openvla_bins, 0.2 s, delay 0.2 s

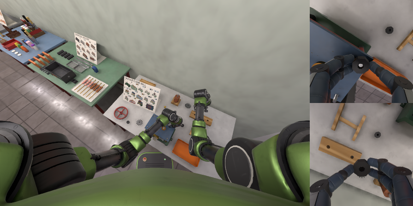R 384 57 920, -1 52 85, -100 3 -3, 24, tips 0 -21 145, 12 20 146, -12 19 146. L 162 194 896, 0 50 87, 100 5 -3, 27, tips 0 22 146, 12 -22 147, -12 -22 147. Base. Head 0 60. Camera 1094, 0 -50 -87

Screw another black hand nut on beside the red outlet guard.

128 128 128 128 128 128 17 128 128 128 128 128 128 128 128 128 128 128 128 128 128 128 15 128 114 119 128 139 123 128 139 123 128 128 128 128 128
